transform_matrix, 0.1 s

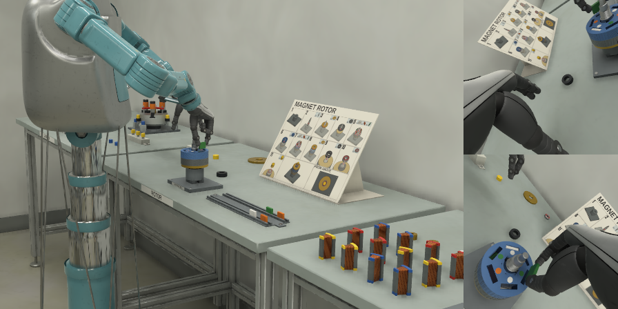R 385 -42 153, 0 0 -100, 72 70 0, 10, tips 15 30 125, 16 65 126, 6 45 63. L 330 230 153, 0 0 -100, -94 34 0, 96, tips 15 13 123, 22 -106 124, 4 -106 125. Base. Camera 430 -2204 551, 2 98 -20, 100 -2 1
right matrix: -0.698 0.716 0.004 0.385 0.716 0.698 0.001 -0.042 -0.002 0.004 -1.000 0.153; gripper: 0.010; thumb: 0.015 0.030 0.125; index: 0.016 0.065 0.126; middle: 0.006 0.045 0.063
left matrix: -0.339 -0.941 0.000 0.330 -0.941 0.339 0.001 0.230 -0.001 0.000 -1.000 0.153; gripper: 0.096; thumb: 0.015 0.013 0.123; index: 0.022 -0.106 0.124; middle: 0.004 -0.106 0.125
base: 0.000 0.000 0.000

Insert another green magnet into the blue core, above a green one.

right matrix: -0.698 0.716 0.008 0.382 0.716 0.698 -0.007 -0.044 -0.011 0.001 -1.000 0.148; gripper: 0.000; thumb: 0.016 0.041 0.122; index: 0.017 0.054 0.122
left index: 0.022 -0.107 0.124
